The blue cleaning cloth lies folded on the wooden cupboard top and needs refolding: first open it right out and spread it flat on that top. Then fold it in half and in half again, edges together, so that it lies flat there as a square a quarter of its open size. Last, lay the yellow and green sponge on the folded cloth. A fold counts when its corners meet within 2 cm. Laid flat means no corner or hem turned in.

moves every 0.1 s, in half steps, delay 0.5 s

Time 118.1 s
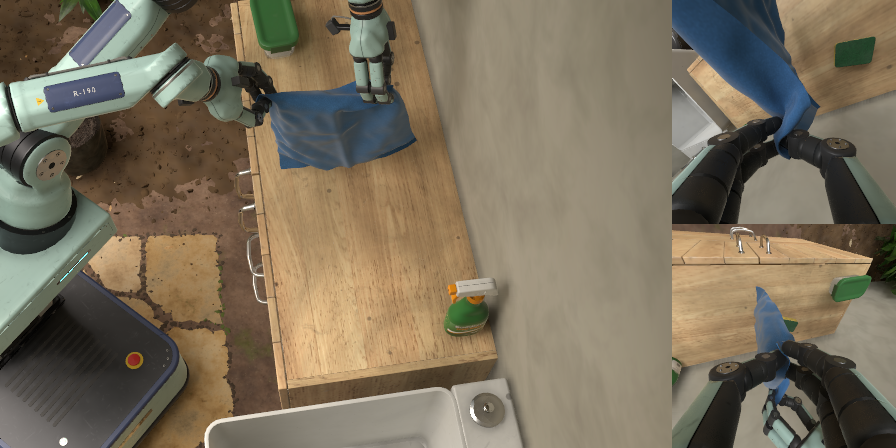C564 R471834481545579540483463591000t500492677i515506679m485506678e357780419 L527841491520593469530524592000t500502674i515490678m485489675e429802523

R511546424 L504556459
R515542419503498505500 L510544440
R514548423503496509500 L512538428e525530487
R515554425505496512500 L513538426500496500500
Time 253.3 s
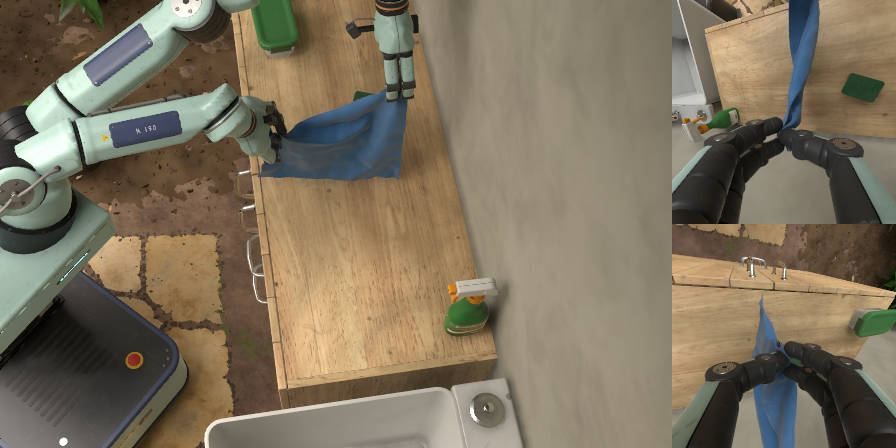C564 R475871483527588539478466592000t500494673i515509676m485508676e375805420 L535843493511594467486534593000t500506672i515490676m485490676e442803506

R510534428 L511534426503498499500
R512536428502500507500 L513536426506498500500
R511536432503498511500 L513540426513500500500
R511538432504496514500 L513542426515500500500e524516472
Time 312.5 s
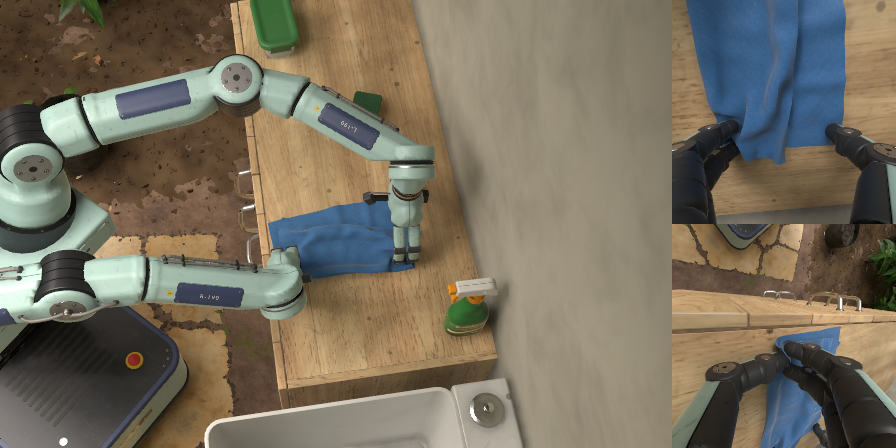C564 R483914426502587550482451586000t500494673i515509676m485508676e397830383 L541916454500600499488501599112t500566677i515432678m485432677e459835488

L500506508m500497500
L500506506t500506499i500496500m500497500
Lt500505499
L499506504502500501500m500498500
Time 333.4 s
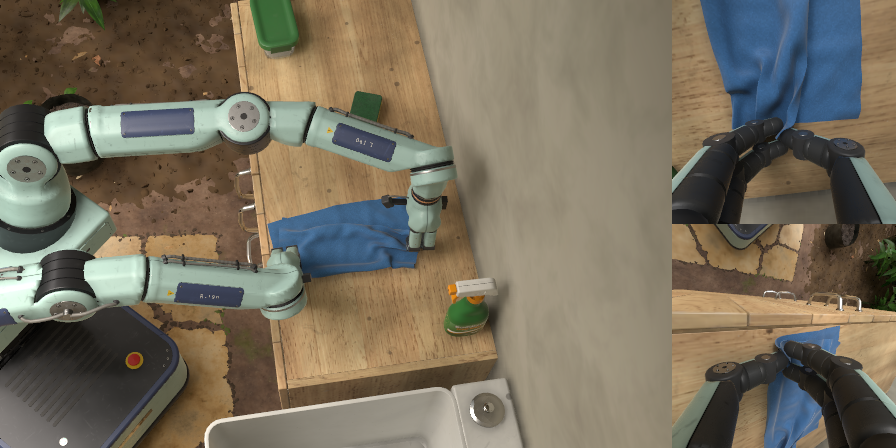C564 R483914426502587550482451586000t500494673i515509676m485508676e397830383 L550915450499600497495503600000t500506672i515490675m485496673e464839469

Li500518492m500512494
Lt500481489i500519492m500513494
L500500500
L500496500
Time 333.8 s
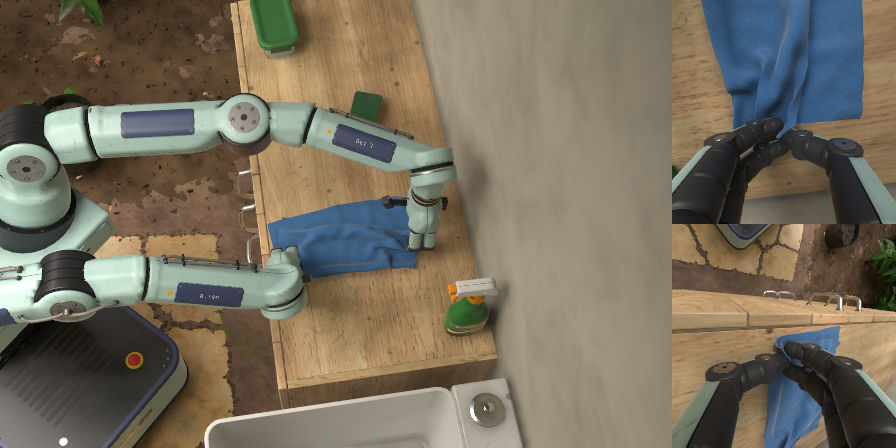C564 R483914426502587550482451586000t500494673i515509676m485508676e397830383 L550916450499600497495503600000t500505672i515490676m485496674e464839469

L500486500
L499476502m500513494
L496472505
L493474508
L492478512i500519491
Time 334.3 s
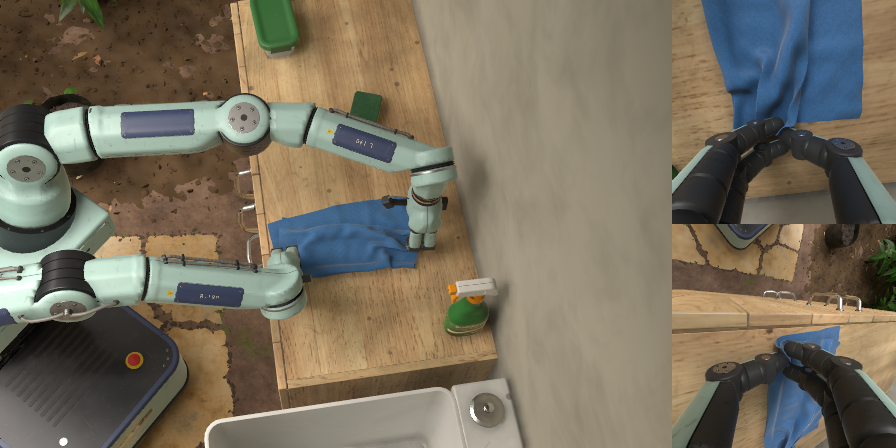C564 R483914426502587550482451586000t500494673i515509676m485508676e397830383 L550915450499600497495503600000t500505672i515491676m485496674e464839469

L492482512e493490529
L495490509e494498519
hold
hold
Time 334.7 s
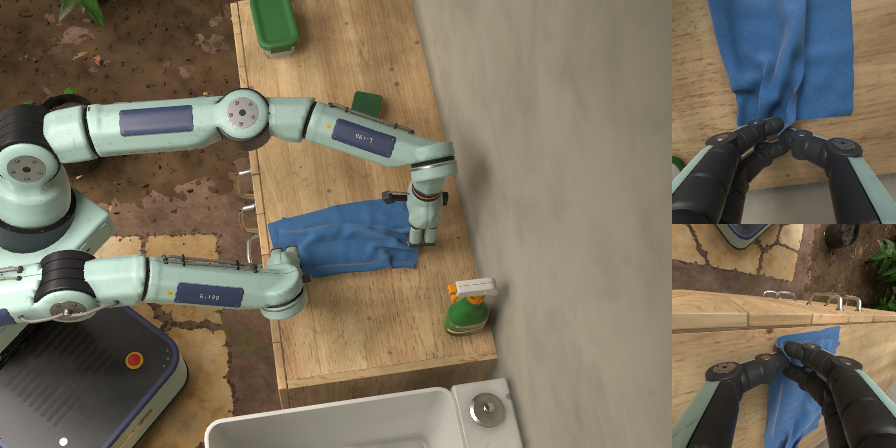C564 R483914426502587550482451585000t500494673i515509676m485508676e397830383 L550910451500600497495503600000t500505672i515491676m485496674e463836471

hold
hold
hold
hold
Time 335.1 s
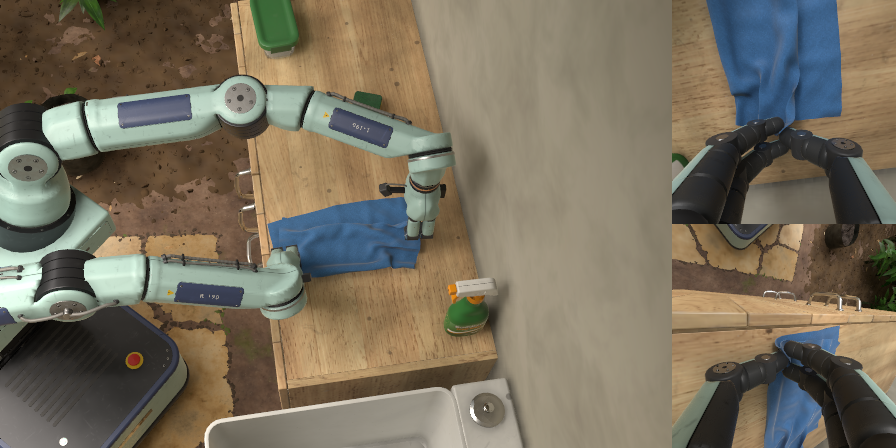C564 R483914426502587550482451586000t500494673i515509676m485508676e397830383 L549908453500600497495503600000t500505672i515491676m485496674e463834475

hold
hold
hold
hold
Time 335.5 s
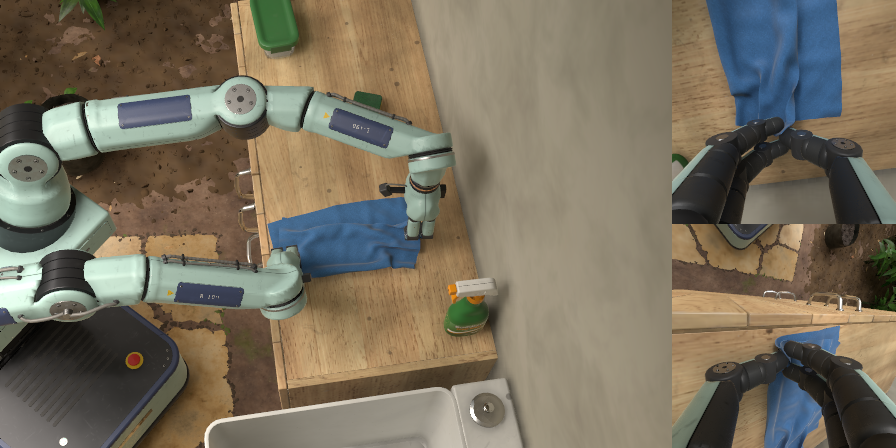C564 R483914426502587550482451586000t500494673i515509676m485508676e397830383 L549908453500600497495503600000t500505672i515491676m485496674e463834475

L496494511500498500500
L495490522503496499500
L493486527503496499500
L493488527502496501500
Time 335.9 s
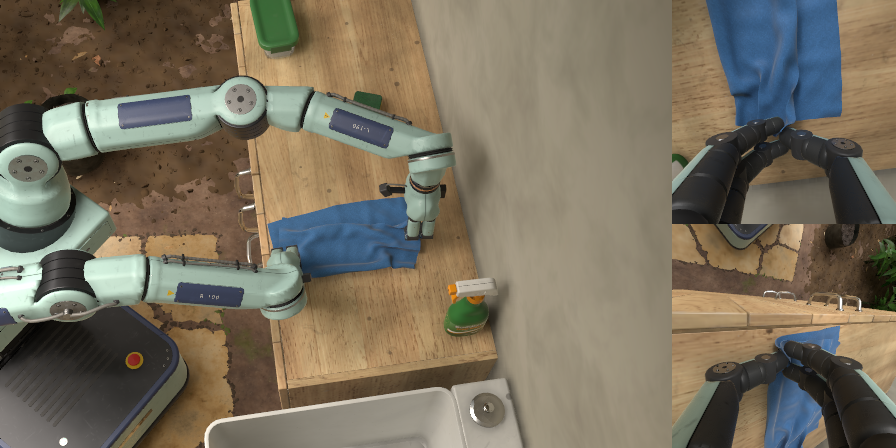C564 R483914426502587550482451586000t500494673i515509676m485508676e397830383 L549908453500600497495503600000t500505672i515491676m485496674e463834475

L492492531502496501500
L492498531502496501500
L493500529502496501500
L493504527500496500500
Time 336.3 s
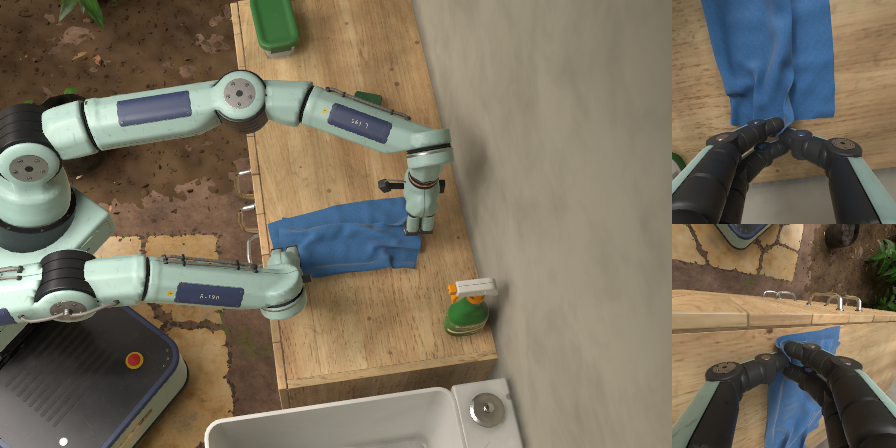C564 R483914426502587550482451585000t500494673i515509676m485508676e397830383 L548906457500600498493502600000t500505672i515491676m485496674e462832479

L495504515500498500500
hold
hold
hold
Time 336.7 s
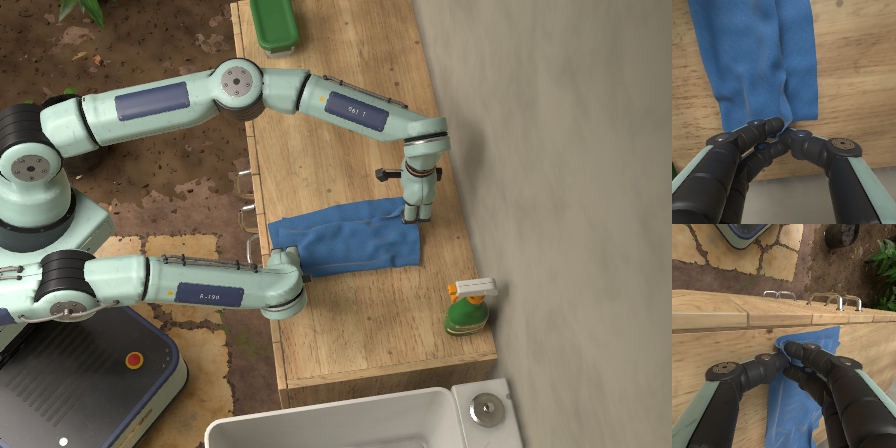C564 R483914426502587550482451585000t500494673i515509676m485508676e397830383 L547906463500600500490500599000t500505672i515491676m485496674e460831484

hold
hold
hold
hold
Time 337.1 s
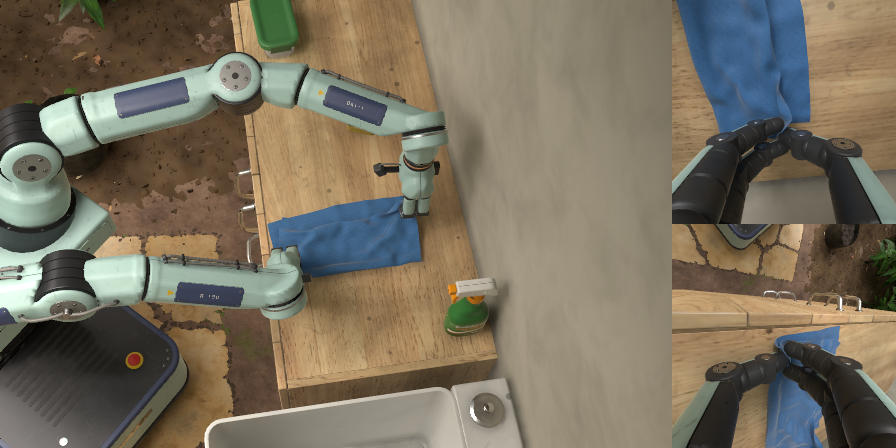C564 R483914426502587550482451585000t500494673i515509676m485508676e397830383 L546906465500600500489500599000t500505672i515491676m485496674e460831486

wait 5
L497504510490500497500
L495508517478500495500
L493510523472500495500
L493510521472500495500
L494510519472500495500
L492512518472500495500
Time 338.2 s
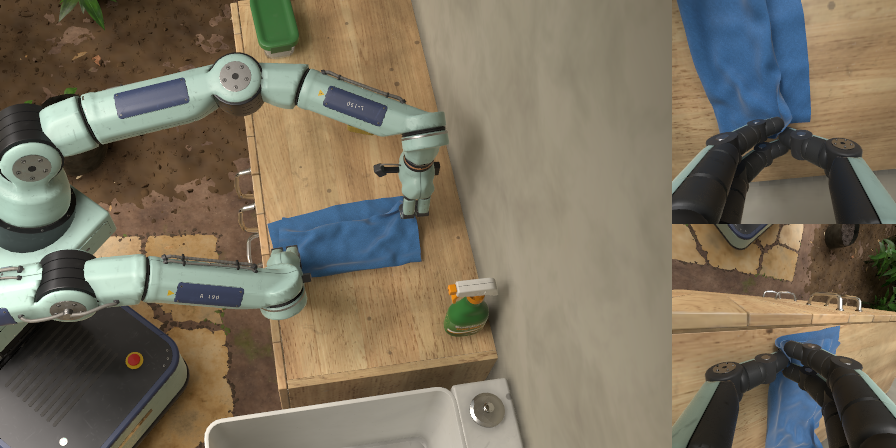C564 R483914426502587550482451585000t500494673i515509676m485508676e397830383 L546906465501600498489503599000t500505672i515491676m485496674e459831488

L493514517472500495500
L495516515472500495500e479542541
L495514515472500495500
L495516515474500496500
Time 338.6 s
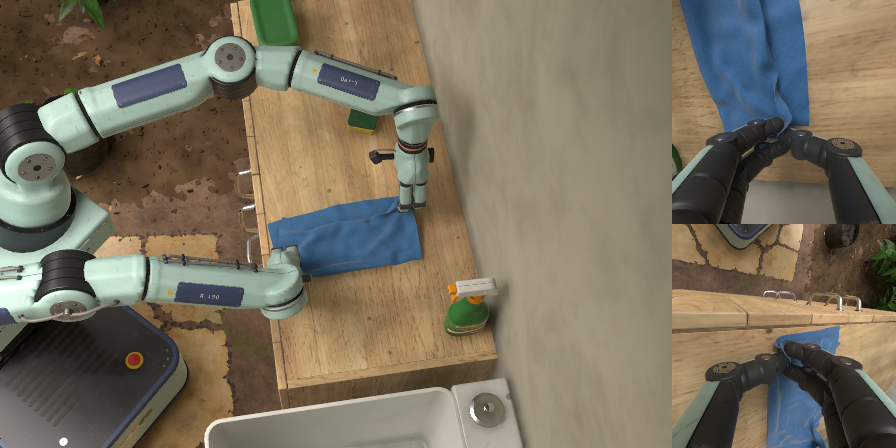C564 R483914426502587550482451585000t500494673i515509676m485508676e397830383 L545909469504598478489522597000t500505672i515491676m485496674e455835500

L497508510484498497500
hold
hold
hold
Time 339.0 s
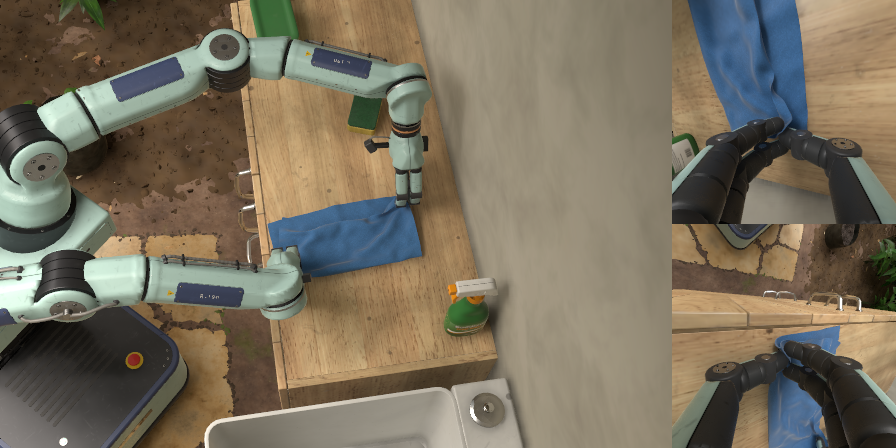C564 R483914426502587550482451586000t500494673i515509676m485508676e397830383 L544912472507591459490541591000t500505672i515491676m485496674e451843508

hold
hold
hold
L499500497
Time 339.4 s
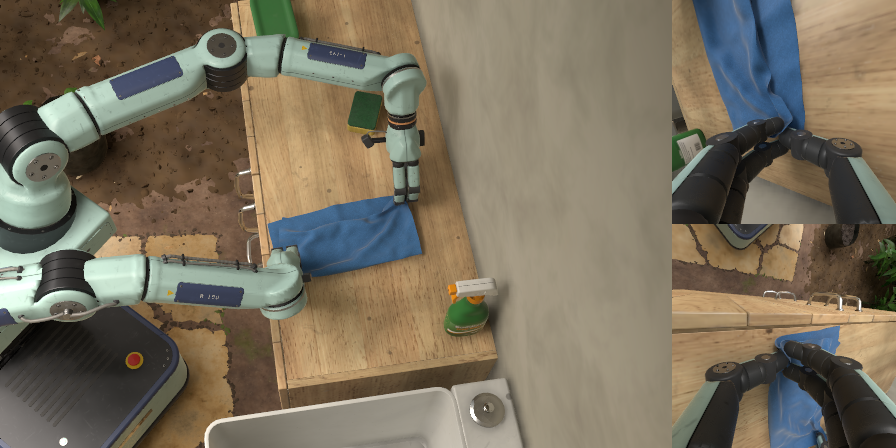C564 R483914426502587550482451586000t500494673i515509676m485508676e397830383 L543913473508588453490548587000t500505672i515491676m485496674e449846510

hold
hold
L500500500
hold
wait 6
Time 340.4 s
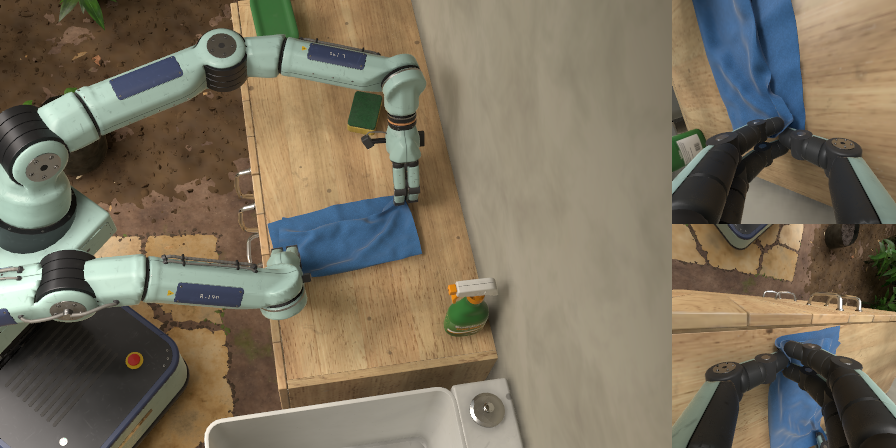C564 R483914426502587550482451586000t500494673i515509676m485508676e397830383 L543913473508588453490547587000t500505672i515491677m485496675e449846510

hold
hold
Rt500515492i500486494m500487494 Lt500487493i500514494m500509496
Rt500501499i500498499m500498499 Lt500500499i500502498m500497500
Rt500489503i500508502m500508502 Lt500513504i500492501m500488503
Rt500486504i500510502m500510502 Lt500515504i500490501m500486503
Rt500486504i500510502m500510502 Lt500515504i500490502m500489503
Rt500494501i500505501m500505501 Lt500506501i500495501
Rt500496501i500501500 Li500499500
Rt500496501 Lt500499500
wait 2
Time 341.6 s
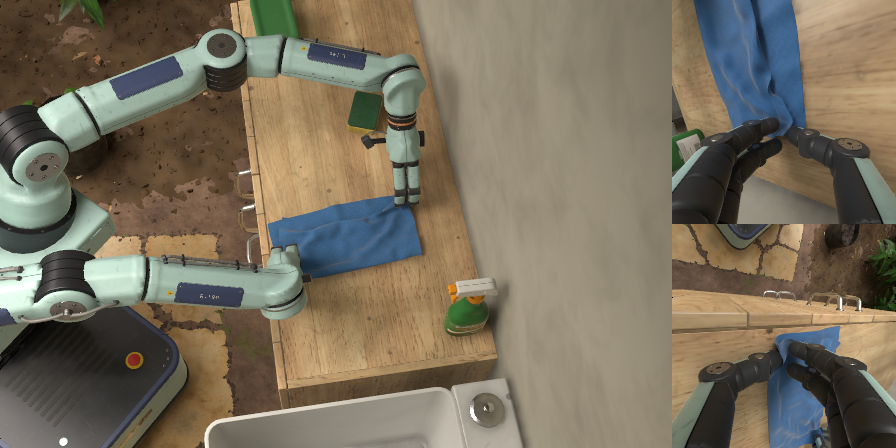C564 R483914426502587550482451585012t500483676i515517678m485517678e397830383 L543913473508588453490547587013t500519676i515482678m485483678e449846510

R501500484t500493501i500502500m500502500 L498504514t500501500i500499500m500499500
R504496468i500501500m500501500 L495504530t500502500i500498500m500498500
R506486462t500489501i500505500m500504500 L493490536t500505500i500495500m500494500
R506476468t500487501i500507500m500507500 L495474530t500510500i500492500m500492500
R504464480t500488500i500510500m500510500 L497462516502500501500t500512500i500490500m500490500
R501458490i500511500m500511500 L497458501508500500500t500511500i500489500m500489500
R499456496t500494500i500511500m500512500 L501470477518500504500t500510500i500488500m500488500
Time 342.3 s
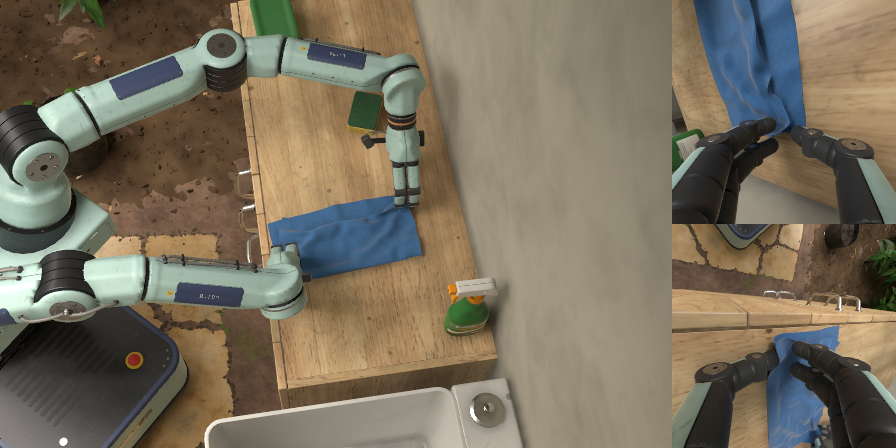C564 R483914425502587550482451585017t500480676i515519678m485520678e397829382 L543914475508588453490547588016t500520676i515481678m485481678e449846511

R499456496t500493500i500511500m500511500 L505482458525498506500t500510500i500488500m500488500
R501456496 L507490444529498507500t500510500i500489500m500489500e528474452
R501458496t500497500 L507494445532498506500
R501472498 L506494447532496506500
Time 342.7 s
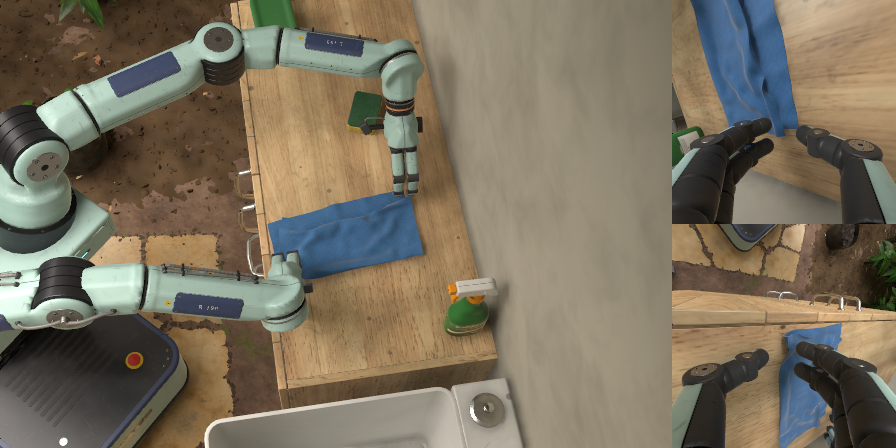C564 R485908419502587550482451585040t500465677i515528678m485528678e397826379 L542908480508588454490547588037t500531676i515472678m485472678e448841513

R498492499500500500500 L506492447532496506500
L507494445532498506500
L507494452530498505500
L503494470518498504500
